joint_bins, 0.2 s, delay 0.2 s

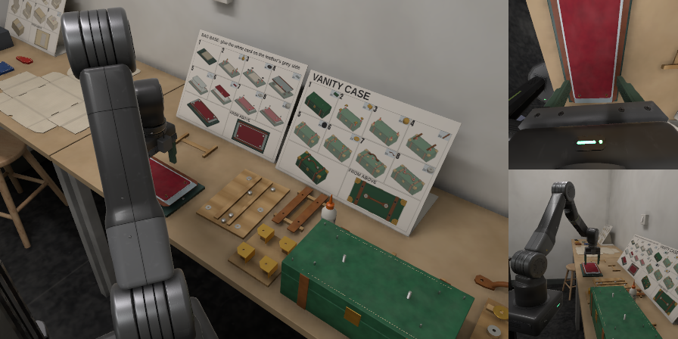R joints -78 45 81 0 55 142, 229 508 74, 0 0 -100, 90 44 0, 87. Torso joints 426. Base. Camera 9 -428 834, 37 68 -64, 88 -48 0

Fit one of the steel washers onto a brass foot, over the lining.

142 120 147 128 117 97 51 128 128 128 128
